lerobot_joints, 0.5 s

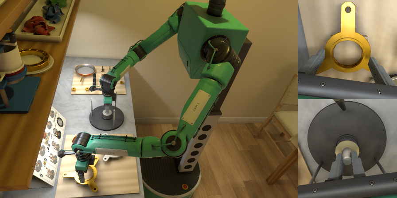R joints 40 11 -66 82 39 -91 59, 534 3 82, 1 -1 -100, 0 -100 1, 18. L joints 41 39 -52 65 56 -77 7, 641 397 60, 0 0 -100, -18 -98 0, 92. Torso joints 901. Base. Camera 562 965 1015, -21 -73 -65, -98 15 14
{"right_j1.pos": 39.6, "right_j2.pos": 11.2, "right_j3.pos": -66.1, "right_j4.pos": 82.0, "right_j5.pos": 39.5, "right_j6.pos": -90.9, "right_j7.pos": 59.4, "right_grip.pos": 17, "left_j1.pos": 40.6, "left_j2.pos": 38.6, "left_j3.pos": -51.7, "left_j4.pos": 65.0, "left_j5.pos": 55.6, "left_j6.pos": -76.7, "left_j7.pos": 7.2, "left_grip.pos": 84, "t1.pos": 901.4, "forward.pos": 0.0, "left.pos": 0.0, "turn_left.pos": 0.0}

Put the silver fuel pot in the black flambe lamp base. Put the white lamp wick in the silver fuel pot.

{"right_j1.pos": 39.0, "right_j2.pos": 10.9, "right_j3.pos": -66.4, "right_j4.pos": 80.3, "right_j5.pos": 38.9, "right_j6.pos": -89.2, "right_j7.pos": 58.8, "right_grip.pos": 14, "left_j1.pos": 40.6, "left_j2.pos": 38.7, "left_j3.pos": -51.7, "left_j4.pos": 65.0, "left_j5.pos": 55.6, "left_j6.pos": -76.8, "left_j7.pos": 7.3, "left_grip.pos": 84, "t1.pos": 901.5, "forward.pos": 0.0, "left.pos": 0.0, "turn_left.pos": 0.0}
